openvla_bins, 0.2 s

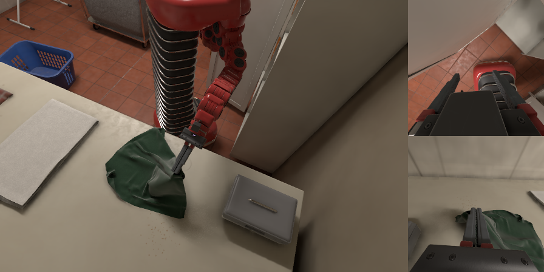R -94 111 718, -49 87 -5, -86 -47 18, 2. L 207 -650 1679, -12 52 84, 38 81 -45, 80. Camera 1750, 12 -52 -84

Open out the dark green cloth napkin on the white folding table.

109 133 138 130 134 133 9 128 128 128 128 128 128 255
